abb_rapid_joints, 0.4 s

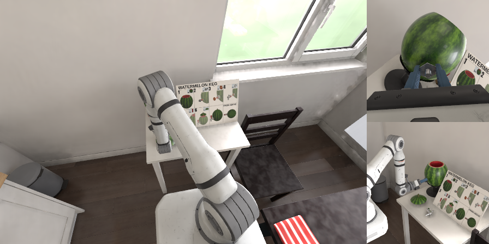R joints -25 61 122 25 -93 140, 634 163 167, 100 0 0, 0 -75 66, 33. Torso joints 610. Base. Head -10 50. Camera -1 137 837, 63 -11 -76, -17 -98 0
MoveAbsJ [-25.0,61.2,121.8,25.1,-92.5,140.1], vmax, fine, tool0;
g_MoveTo 32.9;
Set_torso [609.5];
Set_base [0.0,0.0,0.0];
Set_head [-10.0,49.9];

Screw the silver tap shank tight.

MoveAbsJ [-24.9,61.2,121.7,25.0,-92.3,141.0], vmax, fine, tool0;
g_MoveTo 46.9;
